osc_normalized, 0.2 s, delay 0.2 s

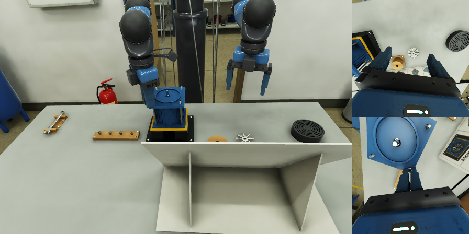R 515 -134 163, 0 0 -100, 86 52 0, 9. L 459 171 169, 0 0 -100, 34 94 0, 94. Camera 1042 -4 525, -78 -7 -63, -5 100 -6

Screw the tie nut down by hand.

[-0.009, -0.003, 0.000, -0.002, 0.001, -0.271, 0.84, 0.000, 0.001, 0.000, 0.000, 0.000, 0.000, -1.00]
